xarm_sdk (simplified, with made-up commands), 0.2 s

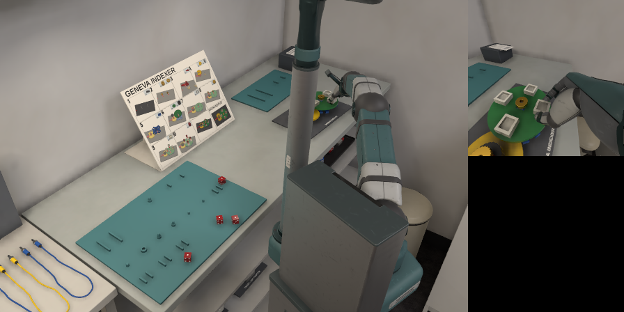R 587 648 77, -11 56 -82, 98 19 0, 14, tips 14 27 124, 15 67 125, 7 45 63. Base. Camera -637 -399 960, 46 65 -60, 82 -58 -1
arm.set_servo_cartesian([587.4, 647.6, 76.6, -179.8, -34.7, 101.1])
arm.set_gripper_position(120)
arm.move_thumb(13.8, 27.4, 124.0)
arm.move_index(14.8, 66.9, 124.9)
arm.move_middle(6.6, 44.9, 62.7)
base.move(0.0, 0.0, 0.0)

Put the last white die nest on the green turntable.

arm.set_servo_cartesian([587.4, 647.6, 76.3, -179.8, -34.7, 101.1])
arm.set_gripper_position(0)
arm.move_thumb(14.9, 42.3, 120.0)
arm.move_index(16.7, 53.4, 121.0)
arm.move_middle(6.6, 45.0, 62.7)
